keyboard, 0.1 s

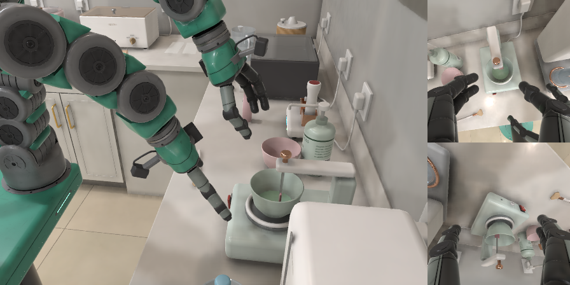R -16 422 512, 43 88 19, -40 0 92, 126, tips 0 -75 146, 12 74 147, -12 74 146. L 67 313 579, 45 89 -7, -35 11 -93, 69, tips 0 44 145, 12 -43 147, -12 -43 147. Camera 609, -1 54 84, 100 1 0

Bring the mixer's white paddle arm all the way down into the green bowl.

esc
